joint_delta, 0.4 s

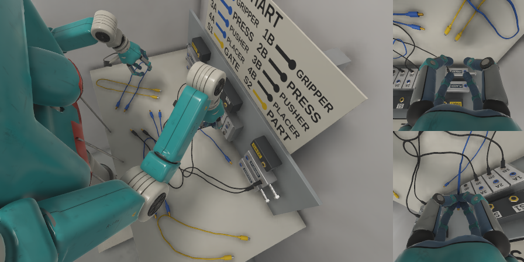R joints 31 -7 -22 94 0 -113 16, 454 -71 217, 22 -1 -98, 94 28 21, 6, tips 0 -7 121, 8 0 122, 0 13 124, -13 0 124. L joints -9 26 -18 132 11 -91 -17, 333 280 162, 43 -1 -90, -64 70 -31, 31, tips 0 22 123, 22 0 123, 0 -22 123, -22 0 123. Torso joints 681. Base. Camera 237 -331 764, 26 40 -88, 91 -40 9

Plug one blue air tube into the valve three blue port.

R520501422441551545376494t500513491i478500484m500474483r526500483 L500500500500500500500501t500501500i500500500m500500500r500500500
